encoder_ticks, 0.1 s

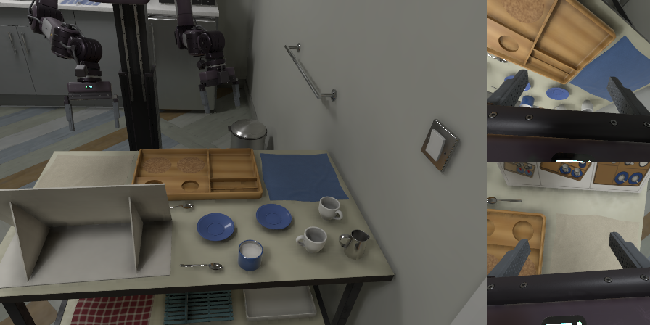R joints 42 -1 -35 60 -29 -68 52, 668 14 230, 45 7 -89, 20 -98 2, 110. L joints 3 5 10 103 31 -85 -11, 508 389 219, 34 18 -92, -50 87 -1, 110. Torso joints 945. Base. Camera 1577 329 758, -81 11 -58, 9 99 7
2523,2031,1645,2730,1719,1275,2635,110,2082,2105,2167,3222,2396,1084,1926,110,945,0,0,2048

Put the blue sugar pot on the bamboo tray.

2512,2015,1679,2740,1676,1243,2623,110,2108,2170,2078,3194,2469,1043,2031,110,945,0,0,2048
